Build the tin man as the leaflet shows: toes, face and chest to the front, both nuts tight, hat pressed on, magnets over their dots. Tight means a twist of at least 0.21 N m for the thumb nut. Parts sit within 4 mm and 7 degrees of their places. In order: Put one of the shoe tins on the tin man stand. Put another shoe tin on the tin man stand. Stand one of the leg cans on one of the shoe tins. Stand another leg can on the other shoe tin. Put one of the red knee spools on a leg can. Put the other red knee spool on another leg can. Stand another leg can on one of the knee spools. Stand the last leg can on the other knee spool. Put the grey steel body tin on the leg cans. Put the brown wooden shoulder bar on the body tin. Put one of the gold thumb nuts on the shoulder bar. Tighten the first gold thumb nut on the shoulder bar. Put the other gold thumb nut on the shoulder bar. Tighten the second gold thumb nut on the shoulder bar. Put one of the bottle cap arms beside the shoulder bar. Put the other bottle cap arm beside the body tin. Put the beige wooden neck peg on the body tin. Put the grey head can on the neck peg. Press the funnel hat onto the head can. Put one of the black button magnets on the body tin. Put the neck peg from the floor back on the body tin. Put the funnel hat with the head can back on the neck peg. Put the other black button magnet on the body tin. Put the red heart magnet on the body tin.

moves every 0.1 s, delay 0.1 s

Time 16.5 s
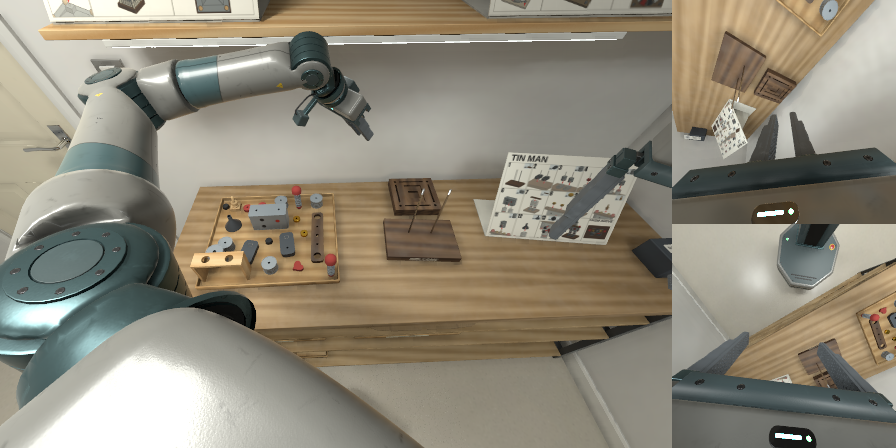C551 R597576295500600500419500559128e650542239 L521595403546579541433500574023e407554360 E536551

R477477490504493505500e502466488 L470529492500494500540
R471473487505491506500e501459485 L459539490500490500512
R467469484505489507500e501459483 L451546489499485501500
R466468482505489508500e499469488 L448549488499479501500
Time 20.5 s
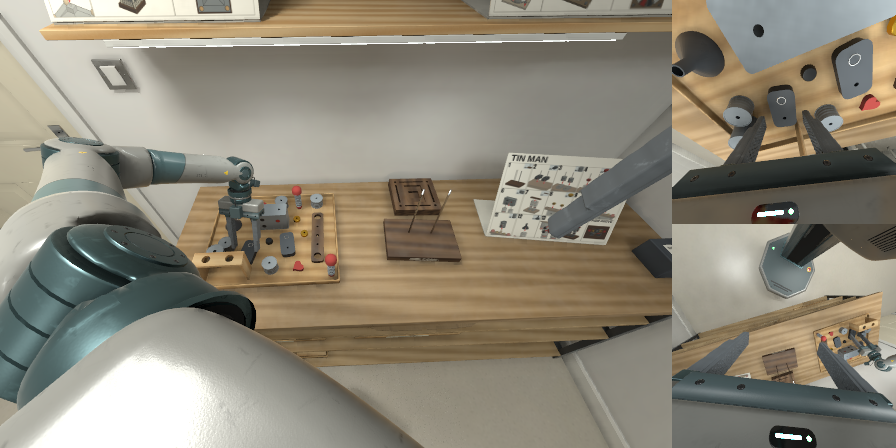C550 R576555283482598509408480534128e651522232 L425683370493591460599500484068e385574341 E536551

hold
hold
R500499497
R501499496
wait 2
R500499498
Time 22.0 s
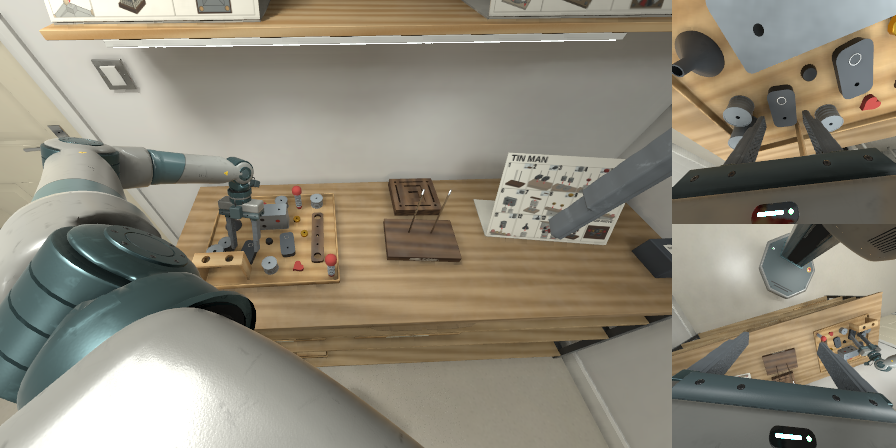C550 R576555282482598509408480534128e651522231 L425684370493591460599500484068e386575341 E536551

L500518496
L499515498
L500511499
L501506499
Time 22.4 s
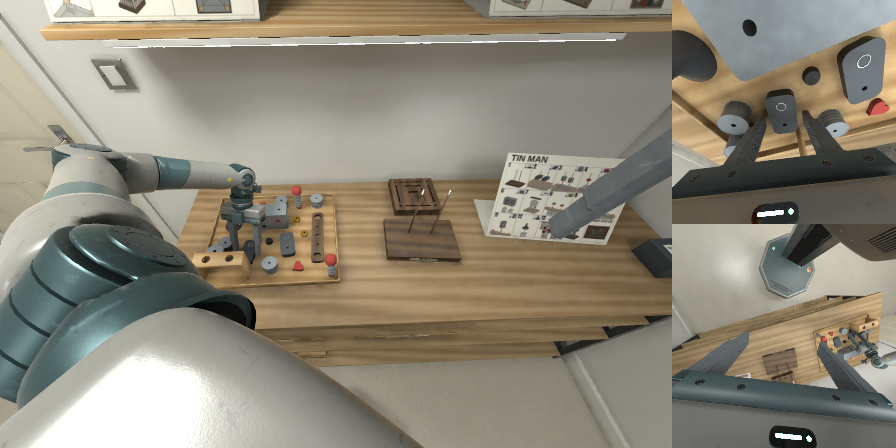C550 R576555282482598509408480534128e651522231 L425690369493591459599500483068e387579341 E536551

hold
L500500499
hold
L500499499500500500472
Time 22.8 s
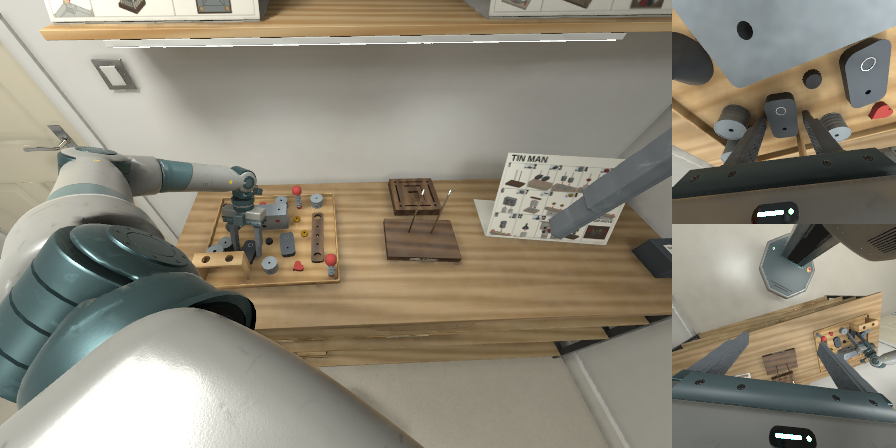C550 R576555282482598509408480534128e651522231 L425691369493591459599500483068e388579341 E536551

hold
hold
hold
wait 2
L503489502
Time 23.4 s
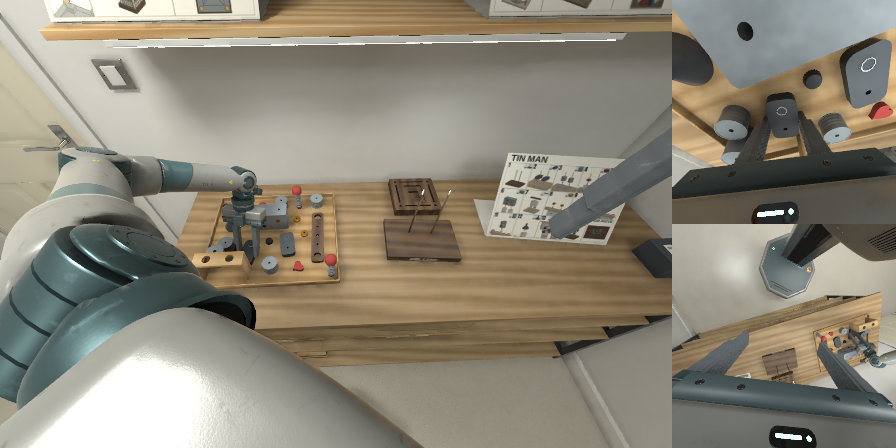C550 R576555282482598509408480534128e651522231 L425691369493591459599500483049e388580341 E536551

L506479506
L511468514
L517463520
L528462524500507500500
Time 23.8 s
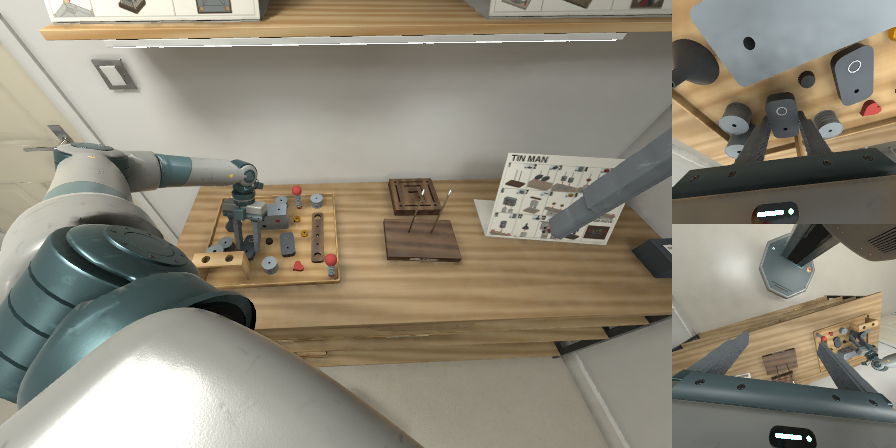C550 R576555282482598509408480534128e651522231 L428683373493591460599500483049e388577342 E536551

L538464524500516500500
L546468520500528500500
L549472514500537500500
L549475510500543500500
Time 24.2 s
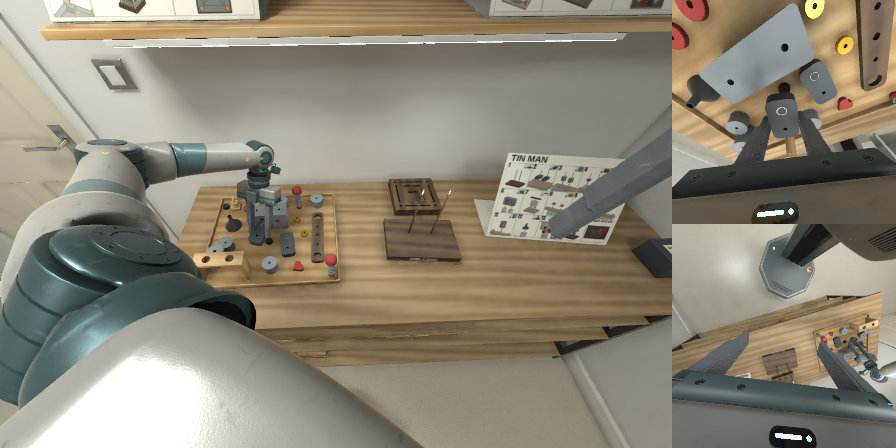C551 R576555282482598509408480534128e651522231 L441673380484591462592500460049e396580348 E536551

L547477509500545500500
L545478509500545501500
L543479509500545501500
L543479509500545500500
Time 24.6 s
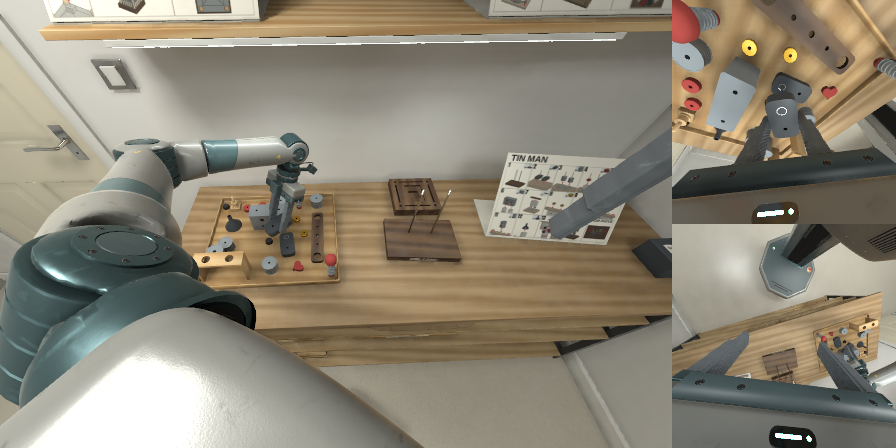C550 R575555282482598509408480534128e650522231 L455666383467591475561500421049e408583354 E536551

L543479509500546500500
L544479509500546500500
L546479509501545500500e535495516
L549478510500545500500e535486518
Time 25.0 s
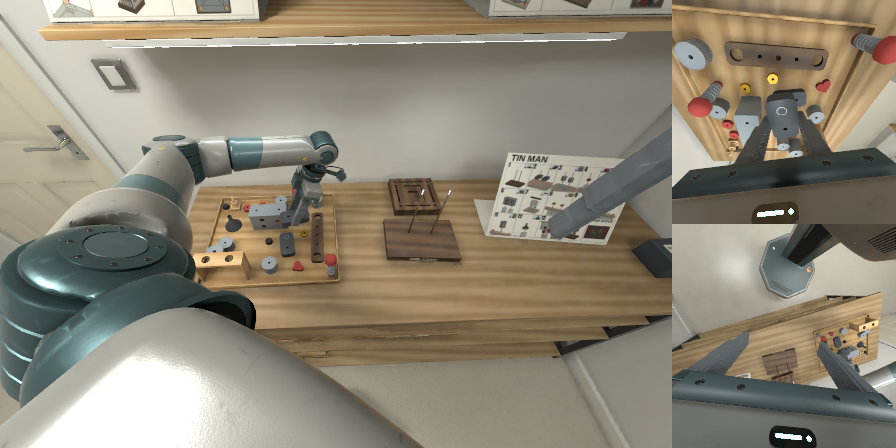C551 R575555282482598509408480534128e650522231 L470660387459591494514500401049e419584359 E536551

L552477510500545500500e536483518
L555476509500545500500
L557477509500545500500
L560476508500545500500
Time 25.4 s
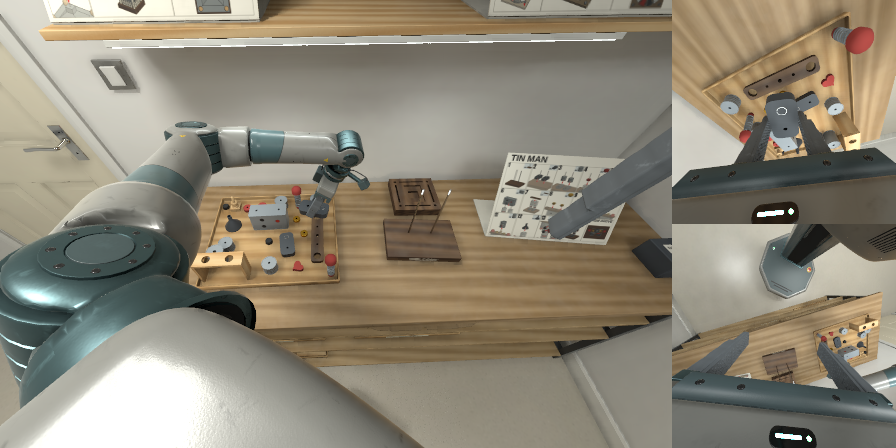C550 R575555282482598509408480534128e650522231 L487653391461591515464500407049e430579364 E536551

L563476507500546500500
L566475506500545499500
L569474504501545499500
L572474502501543499500
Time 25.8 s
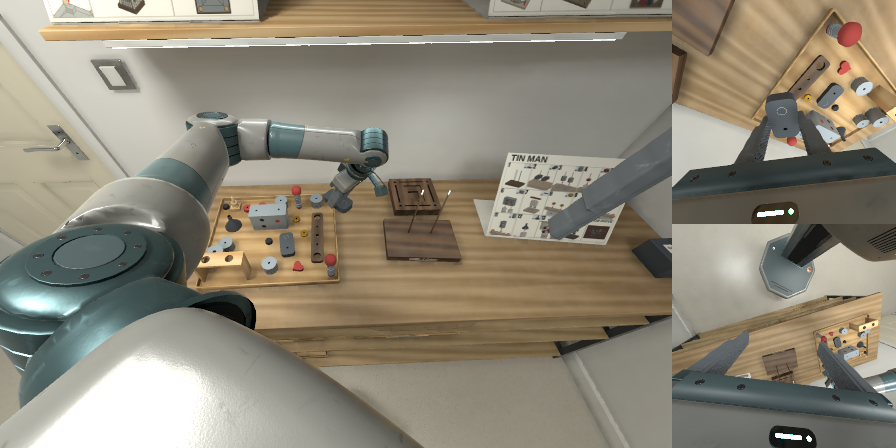C550 R575555282482598509408480534128e650522231 L508646393474591531423500436049e440575367 E536551

L573474500501541500500
L574474497500537500500
L574475495500533500500
L574475493500528499500
